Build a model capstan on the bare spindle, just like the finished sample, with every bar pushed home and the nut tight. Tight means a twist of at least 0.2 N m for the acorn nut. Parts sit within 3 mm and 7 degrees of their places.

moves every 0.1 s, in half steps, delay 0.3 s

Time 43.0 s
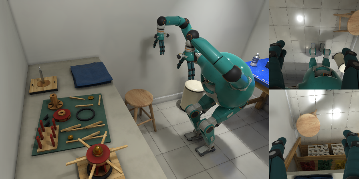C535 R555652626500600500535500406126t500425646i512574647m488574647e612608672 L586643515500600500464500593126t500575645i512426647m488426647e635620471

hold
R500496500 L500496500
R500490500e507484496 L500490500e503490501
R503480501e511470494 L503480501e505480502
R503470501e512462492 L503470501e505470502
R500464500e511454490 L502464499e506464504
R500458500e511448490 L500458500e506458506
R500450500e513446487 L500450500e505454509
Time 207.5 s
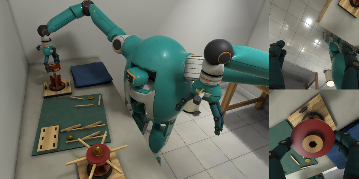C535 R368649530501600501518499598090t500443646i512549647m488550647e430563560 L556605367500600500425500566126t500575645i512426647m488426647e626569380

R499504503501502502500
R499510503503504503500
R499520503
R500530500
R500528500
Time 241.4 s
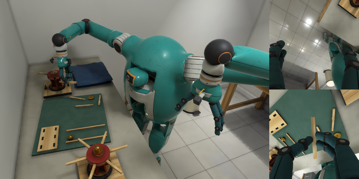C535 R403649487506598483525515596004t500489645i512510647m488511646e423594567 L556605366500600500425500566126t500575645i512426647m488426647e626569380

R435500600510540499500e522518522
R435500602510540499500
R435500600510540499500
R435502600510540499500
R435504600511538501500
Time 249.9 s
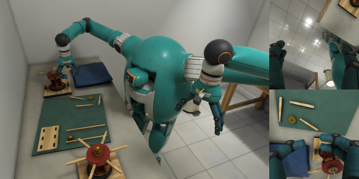C535 R407650495500600502415501447027t500474630i512519631m488519631e423591567 L556605366500600500425500566126t500575645i512426647m488426647e626570380

R542524475498432501500t500501500i500501500m500501500e514378436
R535532480499444498500t500502500e507416434
R528536482499454498500e497456442
R526538483497458499500
R526540485497460499500e481500464
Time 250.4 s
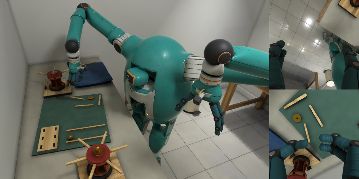C535 R420655487499600501475501403023t500479629i512519630m488519630e424566555 L556605366500600500425500566126t500575645i512426647m488426647e626569380

R523554488500466500500e476518460 Le501500504
R518572490500472500500
R514586491497476499500
R509600495497486499500
R504602499
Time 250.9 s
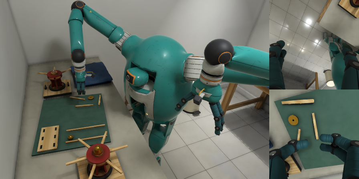C535 R427668483499600501512501401022t500480629i512519630m488519630e421561540 L556605367500600500425500566126t500575645i512426647m488426647e626569380

R503562501500498500500
R503518501
R500500500
hold
R498504501
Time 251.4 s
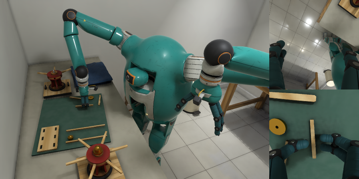C535 R428690482499600501522501402022t500480629i512519630m488519630e415567517 L556605366500600500425500566126t500575645i512426647m488426647e626570380

R497522503499502498500
R495534504
R497524503
hold
hold
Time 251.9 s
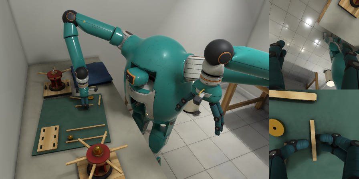C535 R428693483500600501521501402022t500480629i512519630m488519630e415569516 L556605366500600500425500566126t500575645i512426647m488426647e626569380

hold
Rt500505500i500496500m500495500
hold
Ri500496500
Rt500503500i500496500m500495500
Rt500502500i500496500m500495500
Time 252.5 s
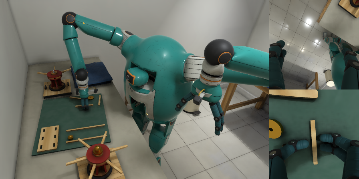C535 R428695483500600501521501402021t500481629i512519630m488519630e414571515 L556605366500600500425500566126t500575645i512426647m488426647e626569380

Rt500503500i500496500m500495500
Rt500503500i500496500m500495500
Rt500504500i500496500m500495500
Rt500499500i500500501m500499500
Rt500503498i500498499m500497498
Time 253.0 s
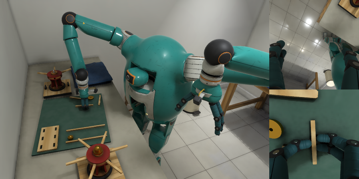C535 R428695483500600501521501402008t500486629i512513630m488511630e414571515 L556605366500600500425500566126t500575645i512426647m488426647e626569380

Rt500506495i500495497m500495496
Rt500509494i500493496m500493496
hold
R500496500t500509495m500492496
R500490500i500494497
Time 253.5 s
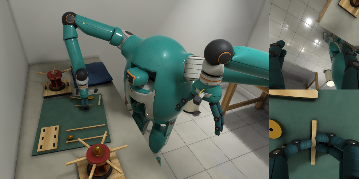C535 R428695483500600501521501402005t500488629i512511630m488509630e414571515 L556605366500600500425500566126t500575645i512426647m488426647e626569380

R500484500
R500480500e504490518
R485458501501508502500e509476539
R466424501501522502500e518462572
R444418504500542500500
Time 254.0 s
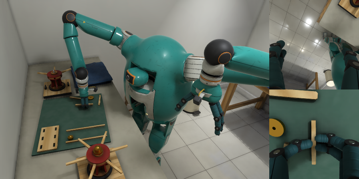C535 R428692483500600500521500402004t500488629i512510630m488509630e415569516 L556605366500600500425500566126t500575645i512426647m488426647e626569380

R420436508500562500500
R399456513500576500500
R390472518500582500500
R391482527500584500500
R395484538500586500500
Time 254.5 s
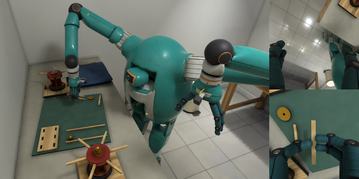C535 R413675484499600500482500402004t500488629i512510630m488509630e418563535 L556605367500600500425500566126t500575645i512426647m488426647e626569380

R401482551500586500500
R409478563498584501500
R437484551499560503500
R474494524501526502500
hold
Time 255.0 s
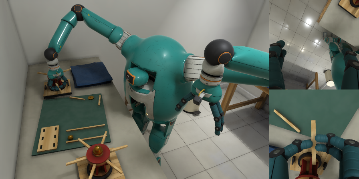C535 R384669494500600499416500446004t500488629i512510630m488509630e419566543 L556605366500600500425500566126t500575645i512426647m488426647e626569380

hold
R499500498
hold
R499500503
R497498510
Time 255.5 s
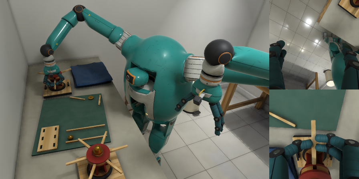C535 R379668499499600499407499463004t500488629i512510630m488509630e420568547 L556605366500600500425500566126t500575645i512426647m488426647e626569380

R493496515
R491498518497500499500
R493500517
R495500510
hold
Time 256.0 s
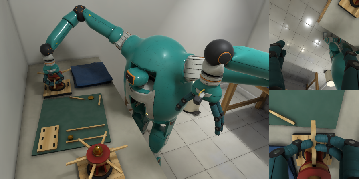C535 R378667501499600499407499463004t500488629i512510630m488509630e420568548 L556605366500600500425500566126t500575645i512426647m488426647e626569380

hold
hold
R499500509
R496500518
R493500522
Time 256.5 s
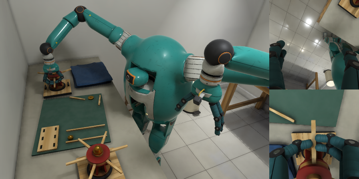C535 R377667503500600498407499463004t500488629i512510630m488509630e420569551 L556605366500600500425500566126t500575645i512426647m488426647e626569380

R492500520
R492500520
R494500519
R496500512
hold
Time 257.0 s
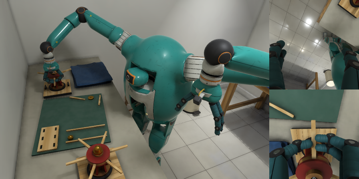C535 R375667508500600498407499463004t500488629i512510630m488509630e421572554 L556605366500600500425500566126t500575645i512426647m488426647e626569380

hold
hold
Rt500506497i500495497m500493496
Rt500502499i500498499m500498499
Rt500499500i500501500m500501500
Rt500498500i500502500m500502500
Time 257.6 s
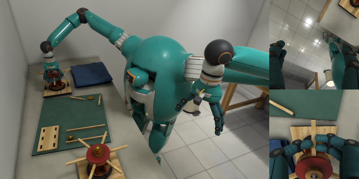C535 R375667510500600498407499463004t500488629i512510630m488509630e422573557 L556605366500600500425500566126t500575645i512426647m488426647e626569380

Rt500497500i500504500m500504500
Rt500496500i500505500m500504500
Rt500493500i500507500m500508500
Rt500495500
hold
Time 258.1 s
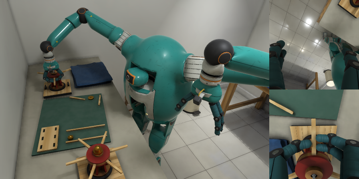C535 R375667510500600498407499463009t500486629i512512630m488512631e422573557 L556605366500600500425500566126t500575645i512426647m488426647e626569380

Ri500502501
hold
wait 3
R525472481502478499500
R555448464503452501500
R582460462501432504500e518554553
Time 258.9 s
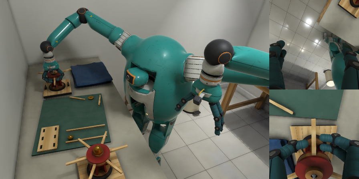C535 R375667510500600498407499463022t500480629i512519631m488519631e422573557 L556605366500600500425500566126t500575645i512426647m488426647e626569380

R602488472503418501500
R607518480504416501500
R602540482502422499500
R583570489502440499500
R559594493501458497500
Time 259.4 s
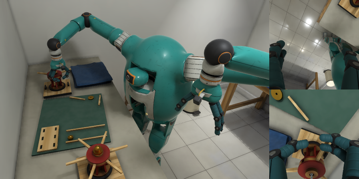C535 R392660503499600500435500424022t500480629i512519631m488519631e425583567 L556605367500600500425500566126t500575645i512426647m488426647e626569380

R533598497501476497500e466404389
R515592499500490500500e464428369
R508574499497494499500e470472392
R506536498
hold
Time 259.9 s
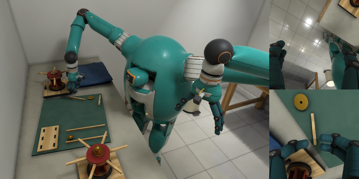C535 R411680500499600502480502402022t500480629i512519631m488519631e421572555 L556605367500600500425500566126t500575645i512426647m488426647e626570380

hold
hold
R498522501
R499540503502500499500
R501528502
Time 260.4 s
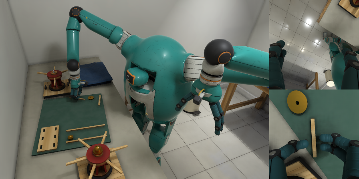C535 R412689500499600501483501401022t500480629i512519631m488519631e417568540 L556605367500600500425500566126t500575645i512426647m488426647e626569380

R500508500
hold
hold
Rt500505500i500495500m500496500
Rt500506500m500495500
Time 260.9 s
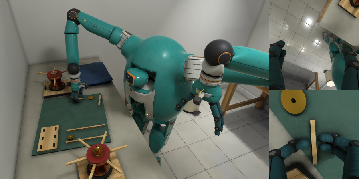C535 R412695500499600502483501401022t500480629i512519631m488519631e415570534 L556605366500600500425500566126t500575645i512426647m488426647e626570380

Ri500495500m500495500
Rt500504500i500495500m500495500
Ri500495500m500495500
Rt500502500i500495500m500495500
Rt500503500i500495500m500495500
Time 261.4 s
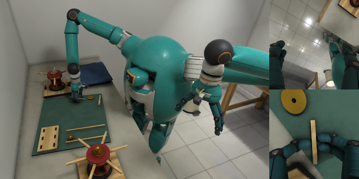C535 R412695501499600502483501401013t500485629i512515631m488515631e415570534 L556605366500600500425500566126t500575645i512426647m488426647e626570380

Rt500499500i500499500m500499500
Rt500503498i500497498m500498498
Rt500506495i500495496m500495496
Rt500509494i500493495m500493495
hold
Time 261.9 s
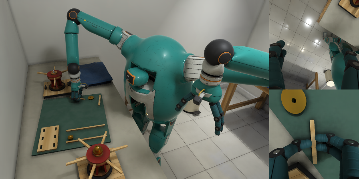C535 R412695500499600502483501401007t500486630i512510632m488511631e415570534 L556605366500600500425500566126t500575645i512426647m488426647e626570380

Rt500509496i500493497m500493497
Rt500508496
hold
Ri500492496
R500494500
R500488500
R500482500
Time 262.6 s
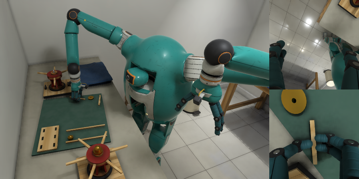C535 R412695501499600502483501401004t500488629i512509631m488510630e415570534 L556605366500600500425500566126t500575645i512426647m488426647e626570380

R500474500
R496446501501502502500e522500577
R492418501501504502500e536530631
R486406503500514500500e541576646
R474404505500526500500e537598616
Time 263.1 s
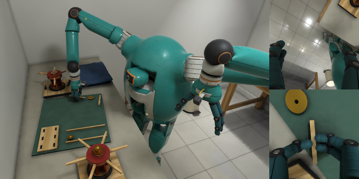C535 R412691501499600501483501401004t500488629i512509630m488510630e417569539 L556605366500600500425500566126t500575645i512426647m488426647e626570380

R457410504500540500500
R432420506500562500500
R416436507500580500500
R408458508500590500500
R403476508500592500500
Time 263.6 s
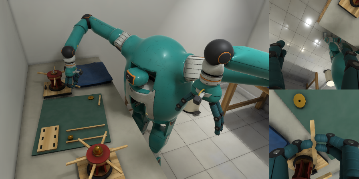C535 R406667501499600500465500406004t500488629i512509630m488510630e426586569 L556605367500600500425500566126t500575645i512426647m488426647e626570380

R401490508498592501500
R401496508498592501500
R401500508498592501500
R403504508499592503500e477458400
R403510508499592503500e471496408
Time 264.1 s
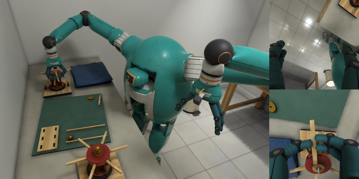C535 R381656503500600500407500463004t500488629i512509630m488510630e423577561 L556605367500600500425500566126t500575645i512426647m488426647e626570380

R418516507498578501500
R450520502498548501500
R475528502500524500500
R482524502499516503500
R484524501499516503500
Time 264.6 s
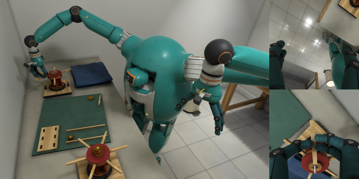C535 R355658505499600499411500545004t500488629i512509631m488510630e416568536 L556605366499600500425500566126t500575645i512426647m488426647e626569380

R486530503499516498500e492516465
R487532505501516497500e491510431
R485518501501512502500e498500431
R489502499e500498464
R496496501
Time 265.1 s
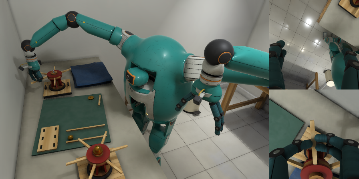C535 R350665506500600499421500562004t500488629i512509631m488510630e413573527 L556605367500600500425500566126t500575645i512426647m488426647e626569380

hold
hold
hold
R503500503502500499500
R508498510504500499500
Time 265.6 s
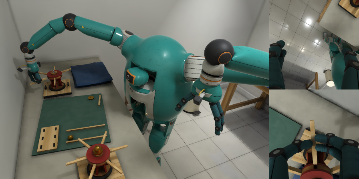C535 R348667506499600499425500566004t500488629i512509631m488510630e413573518 L556605367500600500425500566126t500575645i512426647m488426647e626569380

R511498513e501490516
R511500513e501490523
R506500506e503494514
hold
R502500499
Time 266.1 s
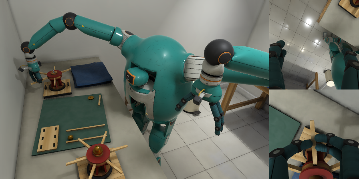C535 R349667508499600501425499566004t500488629i512509631m488510630e413572519 L556605366500600500425500566126t500575645i512426647m488426647e626569380

hold
R500500500
R506500506
R511500513e505490521
R514500516e505490528
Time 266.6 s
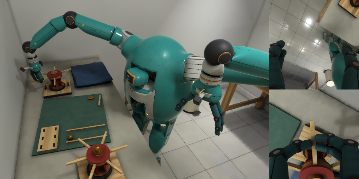C535 R350667509499600501425499566004t500488629i512509631m488510630e414571521 L556605366500600500425500566126t500575645i512426647m488426647e626569380

R514500516e505490526
R514500516e506490523
R513500514500498500500
R510498509
hold
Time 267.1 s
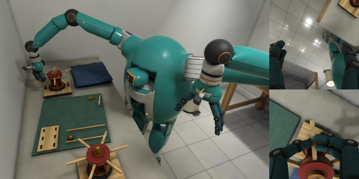C535 R353667512499600501425499566004t500488629i512509631m488510630e415569526 L556605366500600500425500566126t500575645i512426647m488426647e626570380

hold
Rt500505497i500494496m500494496
Rt500502499i500498499m500498499
Rt500499500i500501500m500501500
Rt500498500i500502500m500502500
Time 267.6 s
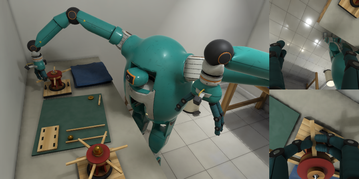C535 R355667514499600501424499565004t500488629i512509631m488510630e416567529 L556605366500600500425500566126t500575645i512426647m488426647e626569380

Rt500497500i500504500m500504500
Rt500496500i500504500m500504500
Rt500493500i500508500m500507500
Rt500495500
hold
